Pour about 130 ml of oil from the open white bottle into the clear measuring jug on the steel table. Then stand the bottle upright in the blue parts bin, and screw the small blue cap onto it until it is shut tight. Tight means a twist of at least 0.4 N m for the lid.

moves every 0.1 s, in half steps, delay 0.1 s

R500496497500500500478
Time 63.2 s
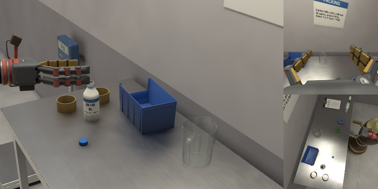C526 R465599493595507532533483407132e401514403

R496500507499498501500
R493508523497496506500
R487520547496494510500
R481534574494490516500
R477540593490486520500
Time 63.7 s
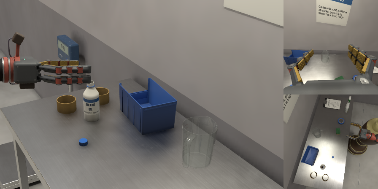C526 R462604505592516536539482410111e401515409

R475542599488486522500
R475540596488486522500
R475542596491484522500
R476540597491484522500
R475542596490484523500
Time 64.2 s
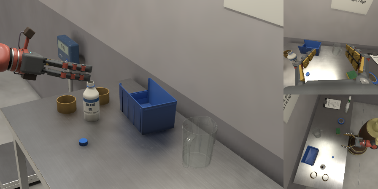C526 R456616532582536544552482417110e401519423

R473540597488484522500
R475540599491484522500
R475542599491484522500
R476540597490484523500
R475540596490484523500
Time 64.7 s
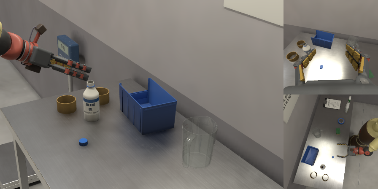C526 R451627556569554548564485425110e402526439

R475540596491484522500
R476542597491484522500
R479542597491484522500
R482546597491484522500
R484550594491484522500
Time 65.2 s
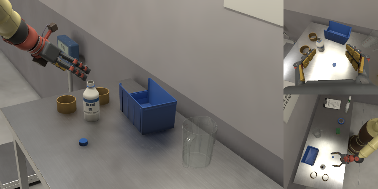C526 R445641585549572549576492436110e405537457

R497558584491484522500
R509564570492484520500
R515558549495488517500
R515540528498492511500
R509518511499494507500
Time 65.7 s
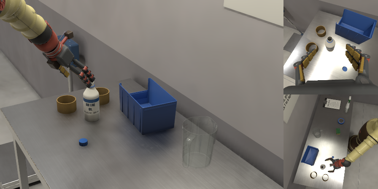C526 R447655599534581548582499443110e411551471

R503504500
hold
R498496496
hold
hold
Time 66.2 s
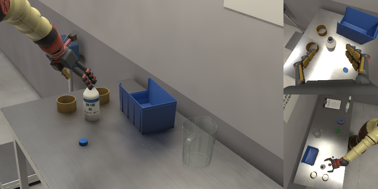C526 R447656600533581549583500445110e412552472

hold
R498492493
hold
hold
hold
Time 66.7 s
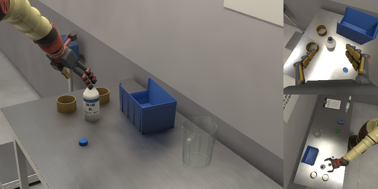C526 R447656599533581549583500445110e412552472

R500496497
R500496497500500500486
R504506501
R509520508
R515544519
R523564532
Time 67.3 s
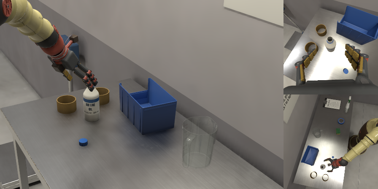C526 R450662603532581548583500445096e413556475

R527576538
R530574541
R526560534
R518544525
R511524515
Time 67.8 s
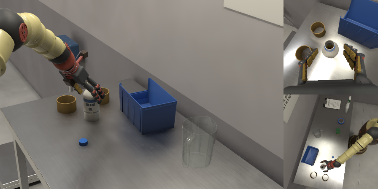C526 R456679612532582548583500445096e418575485

R506512505
R501502501503500500500
R500500497
R500498497
R500496497501500499460
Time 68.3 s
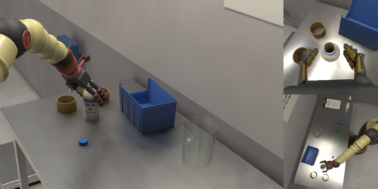C526 R457681614532581549583500445096e418578486

R500496497501500499460
R498496496500500500460
hold
hold
R500496494500500500460
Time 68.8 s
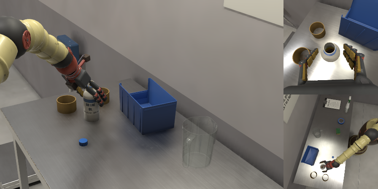C526 R457681614533581549583500444085e418578486

R498496496500500500461
hold
hold
hold
hold
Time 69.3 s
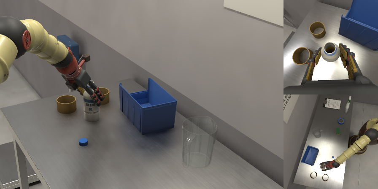C526 R457681614532581549583500445063e418578486

hold
hold
hold
R500482494
R501466496
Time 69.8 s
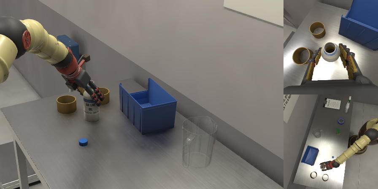C526 R457681614532581548583500444062e418577486

R500434497
R498414496
R498416496
R498440496
R499468499
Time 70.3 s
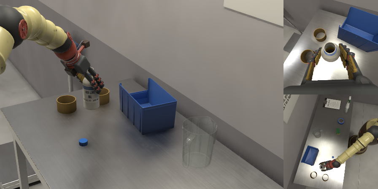C526 R457664613532581549583500445062e418569482

hold
hold
hold
R500492494
hold
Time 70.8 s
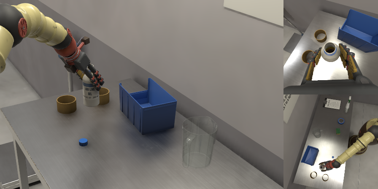C526 R457664614532581549583500445062e417569482

R500492494
R500492494
hold
hold
hold
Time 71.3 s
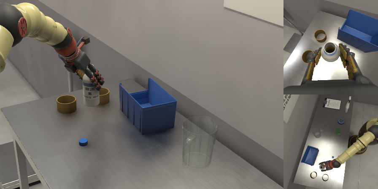C526 R457663613532581549583500445062e418568482

R509482487
R524468476499500499500
R545444460494500495500
R561432448488502489500
R568422443484502485500
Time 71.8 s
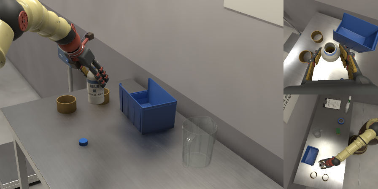C526 R465654607536582545583495445062e420561477

R571426440482502484500
R574430440481502482500
R576436437481502482500
R583448433481502482500
R587460428482502484500
